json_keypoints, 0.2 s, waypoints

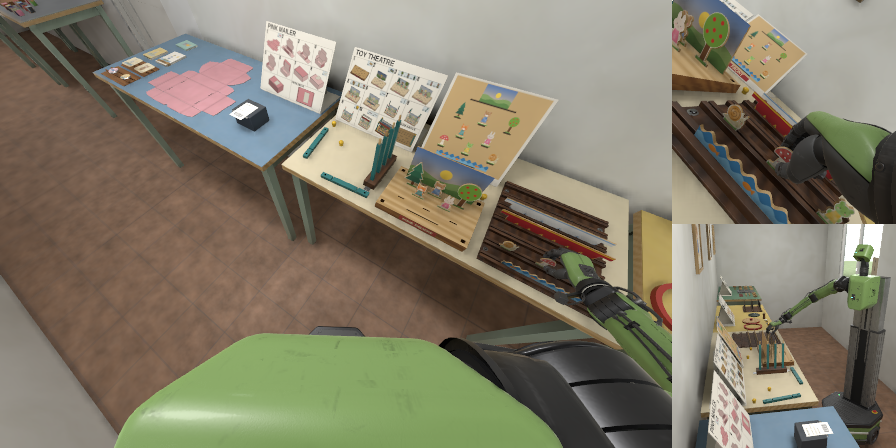R 378 -646 846, 31 -15 -94, 90 -26 34, 18, tips 16 43 123, 21 78 126, 4 74 125, -9 33 67. Base. Camera 117 2 1510, 51 2 -86, 3 -100 0
{"arm": {"points": [340.2, -628.6, 958.8, 360.6, -641.5, 839.7, 395.1, -651.5, 852.9], "thumb": [15.5, 42.6, 123.4], "index": [20.6, 77.8, 125.8], "middle": [3.7, 73.6, 125.5], "ring": [-9.3, 32.8, 67.2]}, "base": [0.0, 0.0, 0.000]}

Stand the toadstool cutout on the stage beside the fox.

{"arm": {"points": [339.9, -628.4, 958.1, 368.5, -643.6, 842.1, 386.6, -648.9, 849.0], "thumb": [19.5, 61.5, 113.4], "index": [21.6, 69.8, 125.8], "middle": [3.7, 67.6, 126.5], "ring": [-9.2, 32.9, 67.2]}, "base": [0.0, 0.0, -0.001]}
